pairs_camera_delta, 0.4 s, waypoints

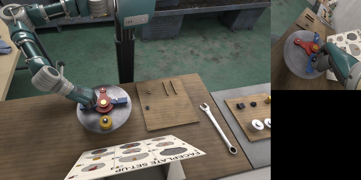R -215 60 716, -3 58 81, 100 0 3, 14, tips 15 27 124, 15 68 125, 6 44 74, -10 40 66, -21 39 59. Base. Camera 734, 2 -58 -82

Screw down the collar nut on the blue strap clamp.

position x=+1 y=+1 z=+0 rotation rx=+1.3 ry=-30.1 rz=-42.2 grip=+1 thumb thumb_x=+0 thumb_y=+0 thumb_z=+0 index index_x=+0 index_y=+0 index_z=+0 middle middle_x=+0 middle_y=+0 middle_z=+0 ring ring_x=+0 ring_y=+0 ring_z=+0 little little_x=-1 little_y=+0 little_z=-1 | base forward=+0 left=+0 turn_left=+0.0
